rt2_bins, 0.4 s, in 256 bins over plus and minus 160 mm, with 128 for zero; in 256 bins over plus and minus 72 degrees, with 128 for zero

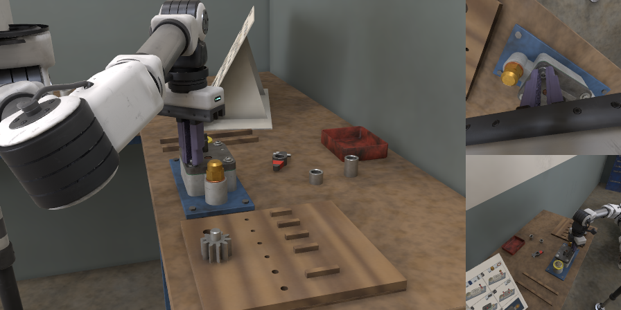R 509 -41 81, 0 0 -100, -72 69 0, 10. Base. Camera 400 -822 383, 21 91 -36, 97 -24 -3

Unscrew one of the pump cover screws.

0 128 128 128 128 128 128 198 128 128 128
